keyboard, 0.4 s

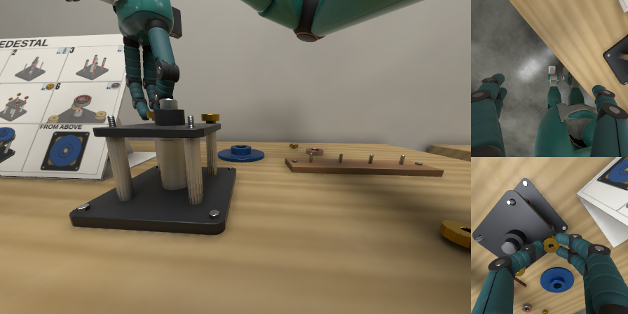R -113 -10 237, 0 100 0, -72 0 69, 16, tips 0 -17 145, 12 17 146, -12 16 146. L -264 -77 -13, 0 100 0, 76 0 65, 126, tips 0 75 145, 12 -74 147, -12 -74 147. Base. Camera 101, 0 26 97, 100 0 0

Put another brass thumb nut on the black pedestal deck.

R> a1 s1 e51 x15
